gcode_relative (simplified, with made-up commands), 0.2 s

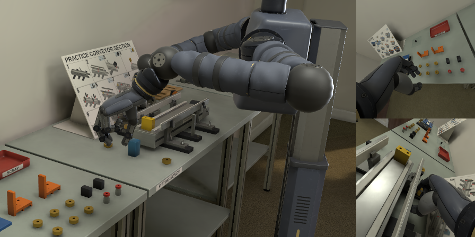R 457 -172 40, -12 4 -99, 40 91 -1, 23, tips 15 19 124, 17 70 125, 6 44 74, -10 40 65, -21 39 60. L 390 431 223, 0 0 -100, -100 -9 0, 21, tips 15 -28 125, 24 -65 125, 6 -64 125, -10 -40 66, -21 -39 60. Base. Camera 135 1534 684, 10 -94 -33, -99 -13 7

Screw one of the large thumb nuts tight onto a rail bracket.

T1 G91 G1 X2.9 Y4.1 Z0.1 A0.0 B0.0 C0.0 S32.4
T1 M100 (index) -0.8 2.4 -0.6
T2 G91 G1 X0.0 Y0.0 Z0.0 A0.0 B0.0 C0.0 S21.0
